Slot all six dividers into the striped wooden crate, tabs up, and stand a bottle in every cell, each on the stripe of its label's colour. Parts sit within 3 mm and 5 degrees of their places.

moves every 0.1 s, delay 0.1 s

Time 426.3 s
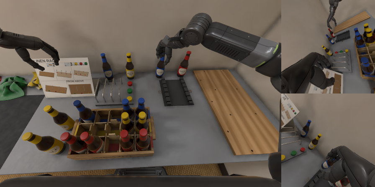C552 R531585372496600509456491590042t515518624i521576626m504575626r487576621l472578610e606548299 L406571342507600505418509443040t515481625i521426625m504426626r487425622l472424610e366549257 E500552

R541500534501513500500
R542500534501513500500
R541500534501513500500
R541501534501513500500
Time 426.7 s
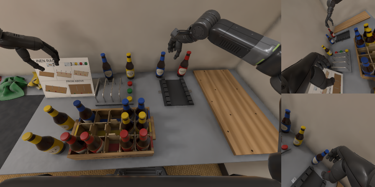C552 R545585384498600510471490595043t515518624i521576626m504576626r487576621l472578610e607549299 L406571342507600505418509443040t515481625i521426625m504426626r487425622l472424610e366549257 E500552

R541501534501513500500e492498506
R542501535501513500500r500501500
R542500535501513500500
R541501534501514500500
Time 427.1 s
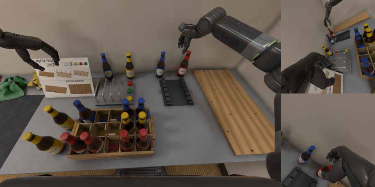C552 R563586400499599510490490599043t515518624i521576626m504576626r487577621l472578610e603549301 L406571342507600505418509443040t515481625i521426625m504426626r487425622l472424610e366549257 E500552

R541502535501514500500
R539504534502514500500
R531509526502510500500
R521515517501506499500
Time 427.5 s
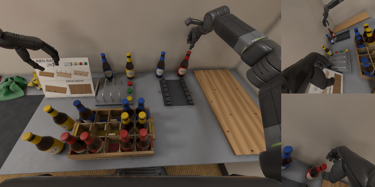C552 R578588414501599511509489599043t515518624i521576626m504576626r487577621l472578610e594549307 L406571342507600505418509443040t515481625i521426625m504426626r487425622l472424610e366549257 E500552

R511520509
R505522503
R502518500501501500500
R501513499
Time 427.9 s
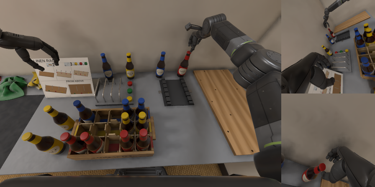C552 R582596417502599511512489599043t515518624i521576626m504576626r487577621l472578610e587552310 L406571342507600505418509443040t515481625i521426625m504426626r487425622l472424610e366549257 E500552

hold
R500502499
hold
hold
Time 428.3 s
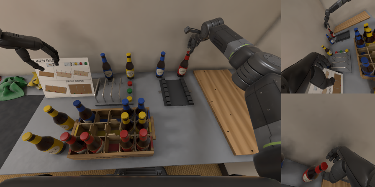C552 R582598418502599512512488599043t515518624i521576626m504576626r487577621l472578610e587554310 L406571342507600505418509443040t515481625i521426625m504426626r487425622l472424610e366549257 E500552

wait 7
R501501499
R501504499
R501508499
R501510499
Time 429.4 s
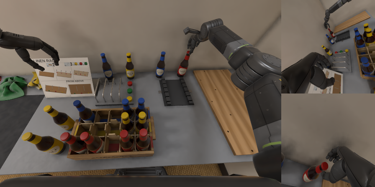C552 R582600418502599512512488599043t515518624i521576626m504576626r487577621l472578610e587555310 L406571342507600505418509443040t515481625i521426625m504426626r487425622l472424610e366549257 E500552

R501511499
R500510499
R500507499
R500505499
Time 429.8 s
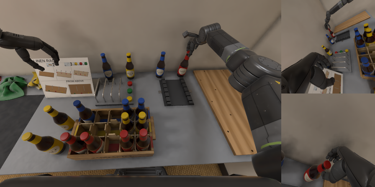C552 R582604418502599512512488599043t515518624i521576626m504576626r487577621l472578610e586557310 L406571342507600505418509443040t515481625i521426625m504426626r487425622l472424610e366549257 E500552

hold
R501501498
hold
hold
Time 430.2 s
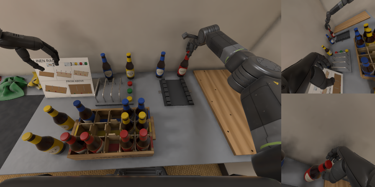C552 R582605418502599512512488599043t515518624i521576626m504576626r487577621l472578610e586558310 L406571342507600505418509443040t515481625i521426625m504426626r487425622l472424610e366549257 E500552

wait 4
R500498498
hold
hold
hold
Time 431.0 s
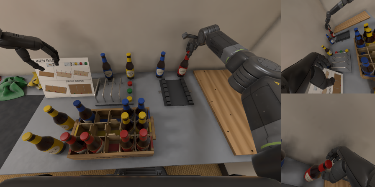C552 R582605418502599512512488599043t515518624i521576626m504576626r487577621l472578610e587558310 L406571342507600505418509443040t515481625i521426625m504426626r487425622l472424610e366549257 E500552

R502500499t500503500i500496500m500496500r500498500l500499500
R502500498i500497499m500498499r500492500l500493500
Rt500509499i499494499m500497499
Rt500504500i500495500m500495500r500497500l500498500
Rt500504500r500495500l501496500
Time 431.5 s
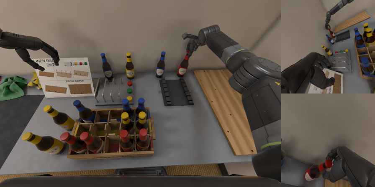C552 R582606418502599512512488599034t515523624i521571625m504573625r487570621l472572610e587558310 L406571342507600505418509443040t515481625i521426625m504426626r487425622l472424610e366549257 E500552

Rt500502500i500496500m500495500l501495500
Rt500503500i500501500m500494500
R501499499t499504500i500501500m500494500r500495500l500495500
Rm500498500l500495500
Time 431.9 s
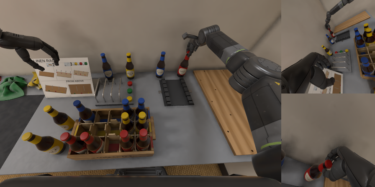C552 R582606418502599512512488599027t516526624i521568625m504568625r487566621l473568610e587558310 L406571342507600505418509443040t515481625i521426625m504426626r487425622l472424610e366549257 E500552

Rt500504500m500501499r500495500l500494500
Rt500501500i500498500m500498499r500498500l500498500
Rt501505499i500496499m500495499
Rt500506498i500495499
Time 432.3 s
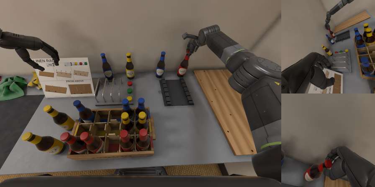C552 R582606418502599512512488599023t515529624i521569626m504567626r487561621l473562610e587558310 L406571342507600505418509443040t515481625i521426625m504426626r487425622l472424610e366549257 E500552

hold
Rt500507498m500495498r500499500l500499500
Rt501509498i499496499
Rt501511497i499495499m500494498
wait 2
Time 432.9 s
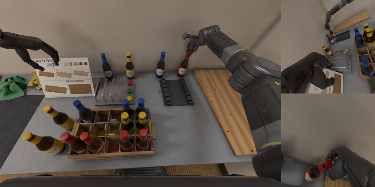C552 R582606418502599512512488599021t515530624i521567625m503565626r487560621l473562610e587558310 L406571342507600505418509443040t515481625i521426625m504426626r487425622l472424610e366549257 E500552

R501496498
R501492498
R501485498
R501477499t500512497i500494499m501494498
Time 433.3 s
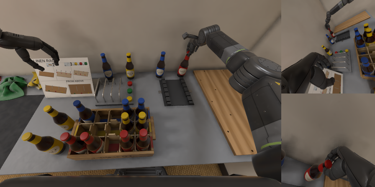C552 R582605417502599511512489599020t515531624i521567625m503565626r487560621l473562610e587558309 L406571342507600505418509443040t515481625i521426625m504426626r487425622l472424610e366549256 E500552

R501470498t500514496i500493498e503484500
R500465496t500515495i500492498m501493497
R500465494
R496465492500499500500t500516495m500492497r500499500l500499500
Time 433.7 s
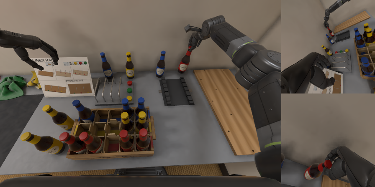C553 R582595417502599511512488599020t515531624i521566625m504565626r487560621l473562610e589551309 L406570341507600505418509443040t515481625i521426625m504426626r487425622l472424610e366549256 E500552

R491469487500497500500
R484471480500495500500
R477475472500492500500
R473479467500491500500
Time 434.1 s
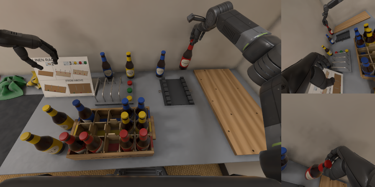C553 R578583412502599512509488599019t515531624i521566625m503565626r487559621l472561610e594546306 L406570341507600505418509443040t515481625i521426625m504426626r487425622l472424610e366548256 E500552

R471482465500490501500e523493485
R469483465500490501500
R469484465500490501500
R468486465500491500500
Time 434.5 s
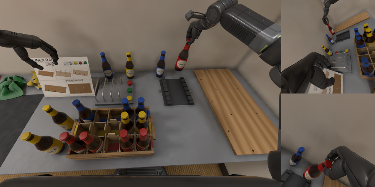C552 R567577400500599512496488599019t515531624i521566625m503565626r487559621l472561610e604544300 L406570342507600505418509443040t515481625i521426625m504426626r487425622l472424610e365549257 E500552

R468486466500491500500
R466485466499490500500
R465486467499490501500e503493497
R464487468500490501500
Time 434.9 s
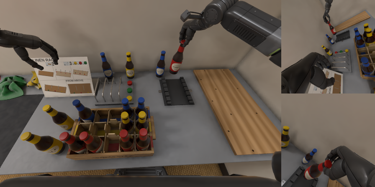C552 R556573389499599512486488598019t515531624i521566625m503565626r487559621l472561610e608543297 L406570342507600505418509443040t515481625i521426625m504426626r487425622l472424610e366549257 E500552

R464489471500489501500
R464492473500487500500
R463493475500487500500
R463493477500487500500e491495506
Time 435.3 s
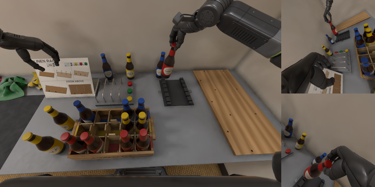C552 R540570376497599512469488594019t515532624i521566625m503565626r487559621l472561610e608543297 L406572342507600505418509443040t515481625i521426625m504426626r487425622l472424610e366549257 E500552

R461494478500487500500
R460495478500487500500t500514496m501491497
R459494479500487501500
R460496480500487501500
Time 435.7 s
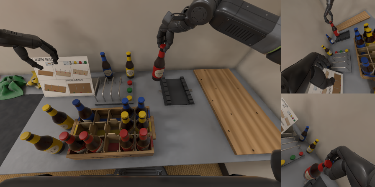C553 R526567368496599511455488589019t515532624i521566625m503564626r487559621l472561610e604539300 L406570342507600505418509443040t515481625i521426625m504426626r487425622l472424610e366548257 E500552

R460497480500487501500e482496511
R460496479500486500500
R460495479500487500500
R459497479500487501500
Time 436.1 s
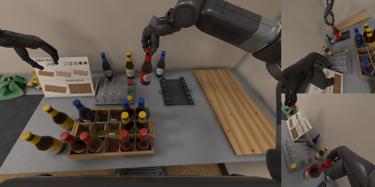C552 R508567360493599510438488578019t515531624i521566625m504564626r487559621l472561610e597539304 L406570342507600505418509443040t515481625i521426625m504426626r487425622l472424610e366549257 E500552

R460496480500487501500
R460496481500487501500
R460495481500487501500e474497510
R461496480500487501500
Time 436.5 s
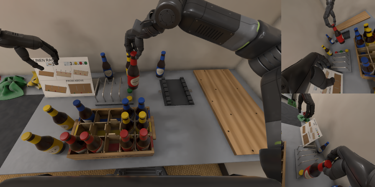C552 R493567353492599508427488567019t515531624i521566625m504564626r487559621l472561610e587539309 L406571342507600505418509443040t515481625i521426625m504426626r487425622l472424610e366549257 E500552

R463495478501487500500
R466496475501487500500
R470496473501487500500
R475496471500487501500
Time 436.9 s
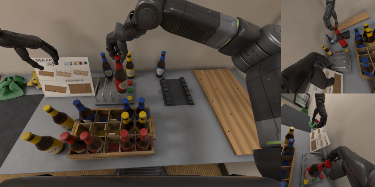C552 R476566344490599507415488551019t515531624i521566625m504564626r487559621l472561610e577538312 L406570342507600505418509443040t515481625i521426625m504426626r487425622l472424610e366549257 E500552

R481496472500487501500
R486497473500487501500
R490497473500487501500e491500502
R492496472500487500500 Le500499499
